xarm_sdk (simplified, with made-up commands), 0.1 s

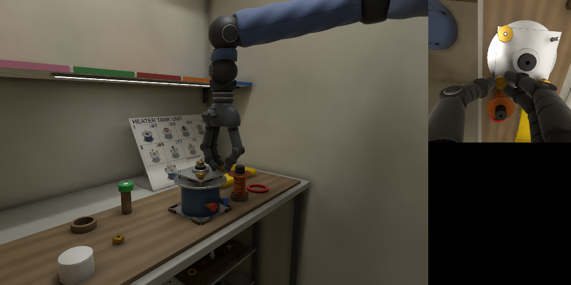R 831 -242 156, 0 0 -100, 100 3 0, 14, tips 0 -20 176, 15 17 178, -15 17 178. Base. Camera 369 310 344, 66 -73 -17, -74 -67 1
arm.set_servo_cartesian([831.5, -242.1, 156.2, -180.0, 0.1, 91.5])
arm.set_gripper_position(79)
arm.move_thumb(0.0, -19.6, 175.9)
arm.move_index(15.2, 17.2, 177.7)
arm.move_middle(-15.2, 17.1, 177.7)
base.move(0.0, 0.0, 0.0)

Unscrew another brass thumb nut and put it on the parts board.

arm.set_servo_cartesian([831.2, -242.8, 156.5, -180.4, -0.2, 115.0])
arm.set_gripper_position(0)
arm.move_thumb(0.0, -11.6, 172.9)
arm.move_index(15.2, 11.5, 175.7)
arm.move_middle(-15.2, 10.3, 175.8)
